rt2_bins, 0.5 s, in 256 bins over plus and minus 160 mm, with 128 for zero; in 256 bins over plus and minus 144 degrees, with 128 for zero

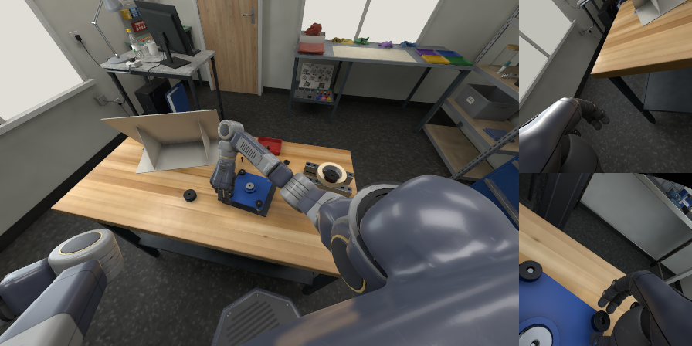R 489 -128 866, 0 0 -100, -68 73 0, 33, tips 15 23 124, 23 71 125, 6 71 125, -10 40 66, -22 39 60. L 411 471 944, 0 0 -100, -100 -1 0, 73, tips 15 -3 125, 24 -91 126, 6 -91 126, -10 -40 66, -21 -39 60. Base. Head -30 50. Camera 102 -38 1437, 56 -32 -76, -50 -87 0

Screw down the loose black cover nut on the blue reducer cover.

0 128 128 128 128 128 128 196 128 131 128 128 122 128 128 122 128 128 128 128 128 128 128 128 128 128 128 128 128 61 128 128 128 128 128 128 128 128 128 128 128 128 128 128 128 128 128 128 128 128
